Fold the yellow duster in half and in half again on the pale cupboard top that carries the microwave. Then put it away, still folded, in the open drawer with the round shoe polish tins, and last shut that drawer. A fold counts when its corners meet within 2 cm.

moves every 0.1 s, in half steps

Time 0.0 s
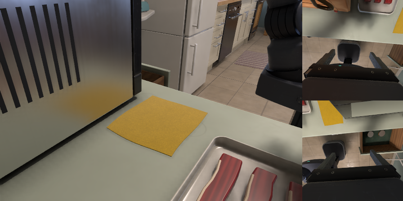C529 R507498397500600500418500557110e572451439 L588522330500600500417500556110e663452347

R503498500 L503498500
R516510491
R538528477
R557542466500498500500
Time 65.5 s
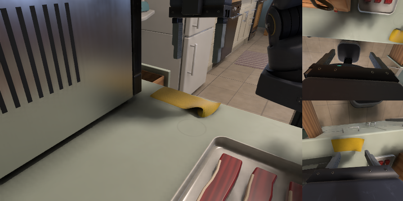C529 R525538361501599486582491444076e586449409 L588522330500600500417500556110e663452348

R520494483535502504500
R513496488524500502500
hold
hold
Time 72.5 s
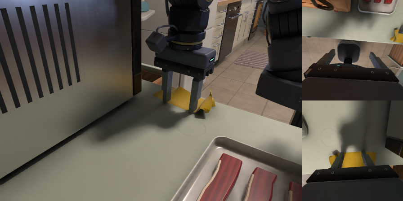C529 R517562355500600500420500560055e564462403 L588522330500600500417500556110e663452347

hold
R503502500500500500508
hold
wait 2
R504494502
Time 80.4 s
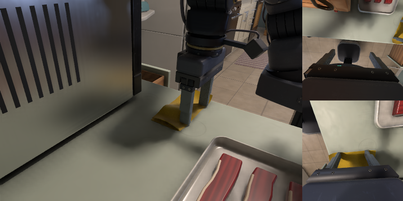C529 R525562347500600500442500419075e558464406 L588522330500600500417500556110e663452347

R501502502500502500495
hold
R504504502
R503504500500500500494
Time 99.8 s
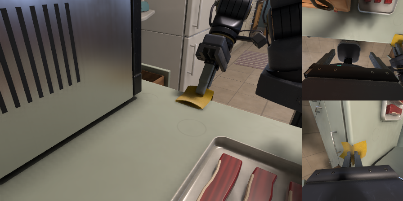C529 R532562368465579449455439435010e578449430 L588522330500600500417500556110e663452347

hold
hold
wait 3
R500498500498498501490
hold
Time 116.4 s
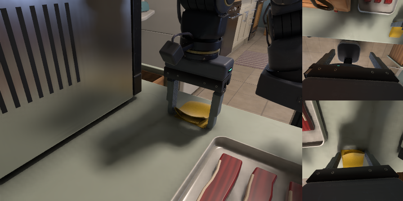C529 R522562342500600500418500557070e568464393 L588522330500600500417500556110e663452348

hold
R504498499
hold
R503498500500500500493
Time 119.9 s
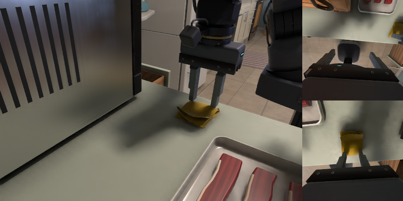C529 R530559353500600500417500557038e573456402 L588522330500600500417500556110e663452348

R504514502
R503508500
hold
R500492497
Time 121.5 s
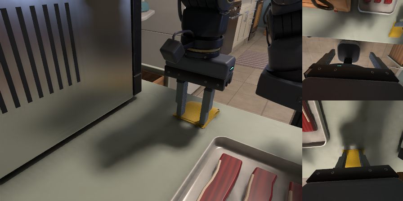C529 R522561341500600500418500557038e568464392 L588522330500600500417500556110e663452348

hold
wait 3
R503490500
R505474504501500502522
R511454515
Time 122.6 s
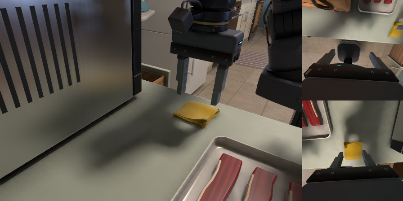C529 R524552345500600500418500557060e572459398 L588522330500600500417500556110e663452348

hold
hold
hold
R503498500500458500460
R503498500500416500460
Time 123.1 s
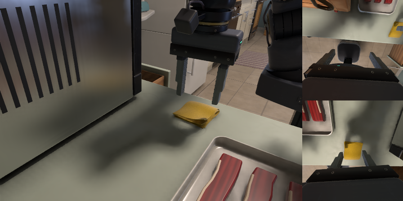C529 R524551345500600500412500547060e571459398 L588522330500600500417500556110e663452348

R501498502500396500460
R503498500500394500500
R503498500500396500469
R503500500500400500500
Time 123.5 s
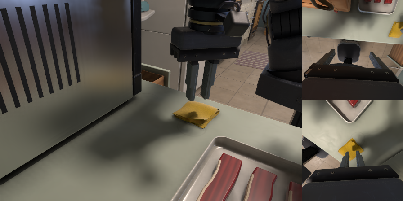C529 R524551345500600500406500465019e567460402 L588522330500600500417500556110e663452348

R505504506500422500500
R508506511500452500500
R512508513500466500500
R512510513500468500500
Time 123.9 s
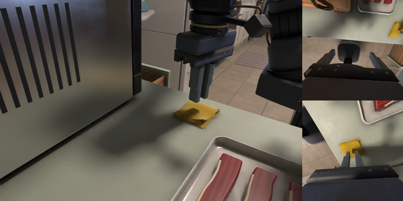C529 R525553346500600500423500436015e565460405 L588522330500600500417500556110e663452348

R512512513500468500500
R511512515500470500500
R508518511500476500500
R506522508500484500500
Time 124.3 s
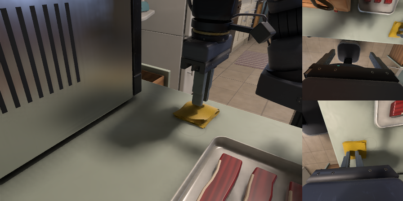C529 R527557349500600500440500420015e564460407 L588522330500600500417500556110e663452348

R505524504500492500500
R504518502
R503514500
R501510502500504500500
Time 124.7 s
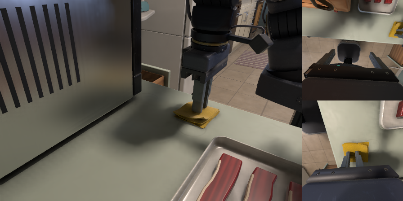C529 R528561349500600500442500419015e563461406 L588522330500600500417500556110e663452348

R501506502500520500500
R503504500500540500500
R503504500500560500500e515498484
R503504500500576500500
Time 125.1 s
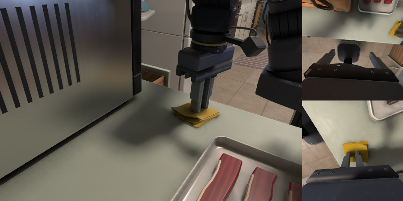C529 R527561349500600500423500436015e564461405 L588522330500600500417500556110e663452348

R503504500500586500500
R503504500500594500500
R503504500501600502500
R503504500501600502500
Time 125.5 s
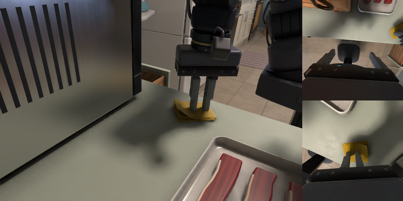C529 R527561349500600500400500506015e568460401 L588522330500600500417500556110e663452348

R503504500500600500500
R503504500500602500500
R503504500500604500500
R503504500500602500500
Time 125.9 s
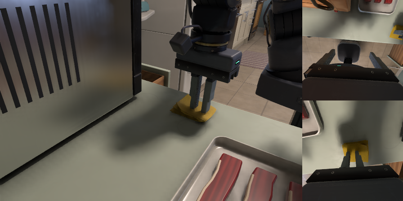C529 R528561349500600500429500570015e572459398 L588522330500600500417500556110e663452348

R502504503500604500500e526502468
R501504502501604502500
R501504502501600502500
R501504502500600500500
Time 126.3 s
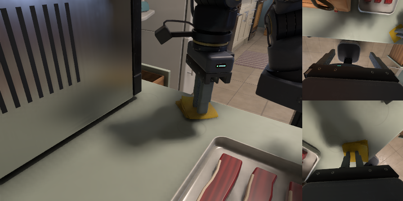C529 R528561349500600500493500600015e578459392 L588522330500600500417500556110e663452347

R501504502500594500500
R501504502500586500500
R502504503502572499500
R504504505502558499500
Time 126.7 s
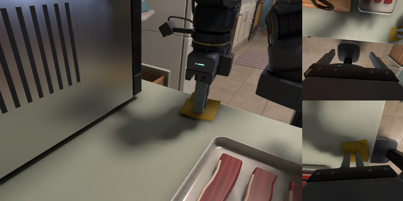C529 R528561349500600500548500588015e582460388 L588522330500600500417500556110e663452347

R511504515500534500500
R517504527500514500500
R524504537
R526504536
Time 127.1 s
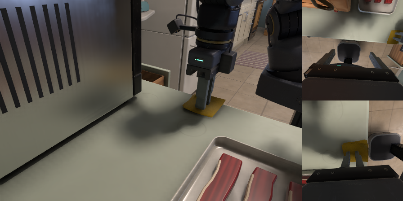C529 R531561354500600499556501583015e584458390 L588522330500600500417500556110e663452348

R525504534
R521500529
R514484519
R509468509
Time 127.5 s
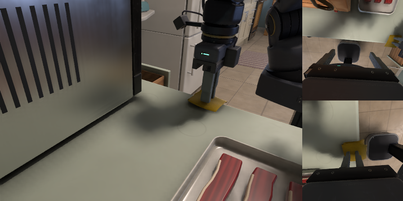C529 R534559359500600500556500583015e587455394 L588522330500600500417500556110e663452348

R504474502
R501488502
hold
hold
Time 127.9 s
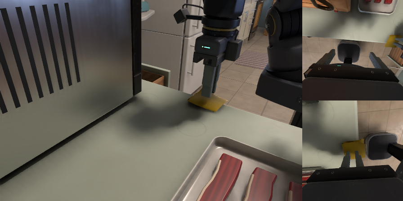C529 R534556359500600500556500583015e587454396 L588522330500600500417500556110e663452348

R503498500
R503490500496498501506
R506466501484492505500
R506448505472484506516
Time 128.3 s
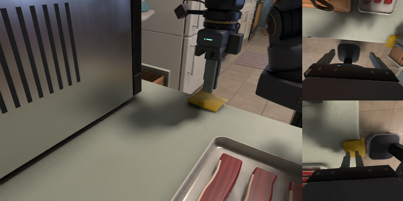C529 R534554359499600495554504584015e588452400 L588522330500600500417500556110e663452348

R510454510466482508500
R512472513466482508525
R515488517465484506500
R516494518464484504511
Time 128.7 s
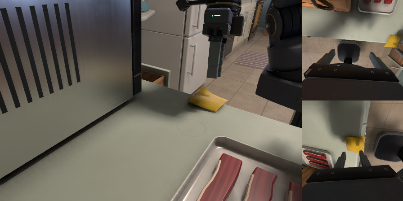C529 R536547362497594467542531585049e586446421 L588522330500600500417500556110e663452348

R515496521465484503500
R517496520465484503512
R517498520464486502500
R517498520464486499512
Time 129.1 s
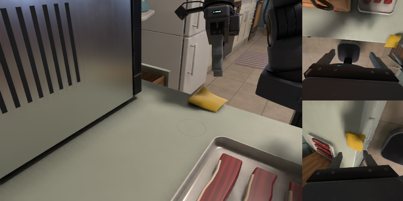C529 R539547366500583444532553578072e584447437 L588522330500600500417500556110e663452347

R517496520463486497500
R517498520463486497510
R516504518462488496500
R512514513462488493503
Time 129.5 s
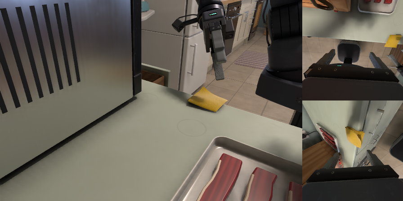C529 R542548370509564424528572564091e581448438 L588522330500600500417500556110e663452347

R506532505462488493500
R502548499464490492500
R499556496466492490500
R498550497473494490500e406572432
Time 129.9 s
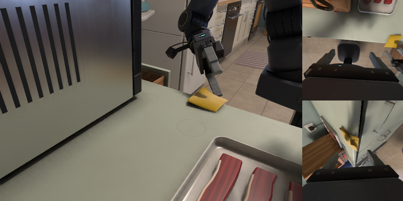C529 R542558369518543412529583547091e563457421 L588522330500600500417500556110e663452347

R500526500e448544463
R504508499494498499500e482514489
R504496499498500501500e499502498
hold
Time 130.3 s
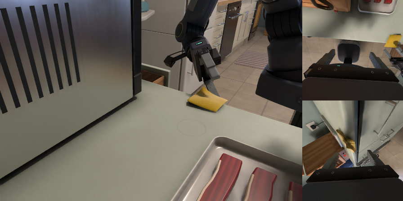C529 R542560369519539410530585543091e556463417 L588522330500600500417500556110e663452348

R503498500
R502502499500500500483
R497508492
R488512484500500500469
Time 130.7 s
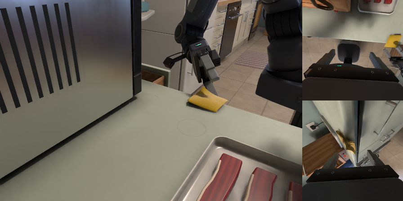C529 R541561368519539410530585543091e555464416 L588522330500600500417500556110e663452348

R485512479
R485508476501500502467
R489500478
R490492483500500500500
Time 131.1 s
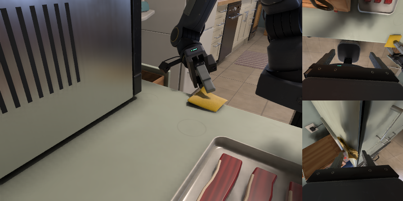C529 R538563364519539410530585544058e554466413 L588522330500600500417500556110e663452348

R496482491
R500476497500500500496
R504476502
R504480502500500500490
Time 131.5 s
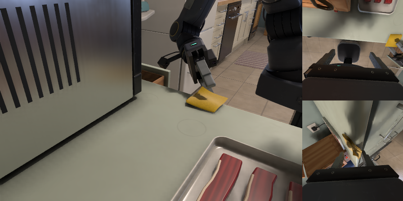C529 R537558363520539410530585544048e556463414 L588522330500600500417500556110e663452348

R504486505
R506492505500500500484
R506502505
R508510507500500500482
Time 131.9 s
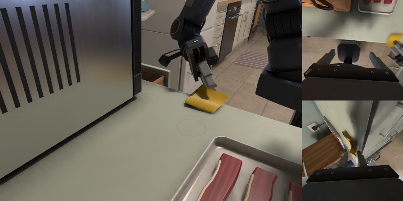C529 R538558364520539410530585544021e557462416 L588522330500600500417500556110e663452348

R508514507
R506514505
R505508504
hold
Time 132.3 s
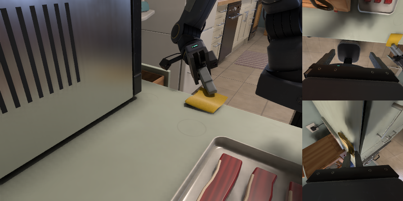C529 R539560365520539410531585544012e555464415 L588522330500600500417500556110e663452348

hold
hold
R501498502501500502497
hold
hold
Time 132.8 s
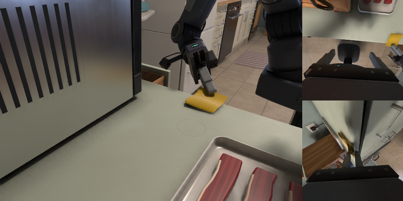C529 R539560365519540410530584544012e556464415 L588522330500600500417500556110e663452348

hold
R502498499500500500497
hold
R503500500500500500500
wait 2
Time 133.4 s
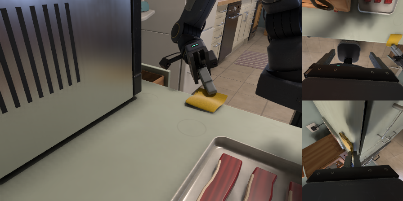C529 R538560365519539410530585544006e556464415 L588522330500600500417500556110e663452347

R505478506
R505454514504500502500
R498434528516502508500
R492430543525504511500
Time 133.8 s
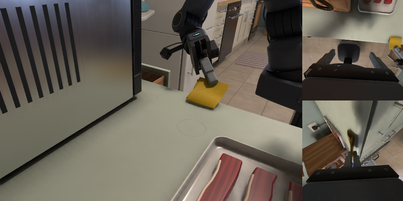C529 R538553368518544412529583547005e564457421 L588522330500600500417500556110e663452348

R480442554531498512500
R468464558534490510500
R459482555536484506500
R457490553537480503500
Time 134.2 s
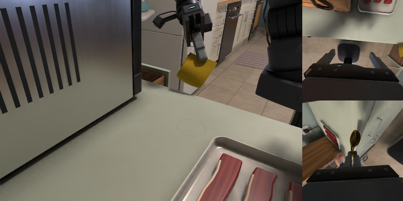C529 R532544379518565426520571567005e575450432 L588522330500600500417500556110e663452347

R459496552534478502500e485506466
R461500551532478504500
R459502550534476505500
R459502552534476505500
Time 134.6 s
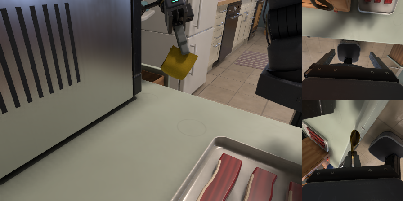C529 R523544390527581448506553585005e571452425 L588522330500600500417500556110e663452347

R459500550534478505500
R458500551532478506500
R458500551533478508500
R459502555533478508500
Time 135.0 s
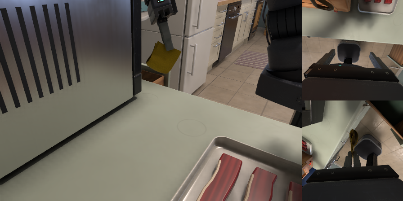C529 R513544401529592473489531594005e566455418 L588522330500600500417500556110e663452347

R454502559531476509500
R448504565530474510500e471528464
R443506571527474510500
R438508578527472510500
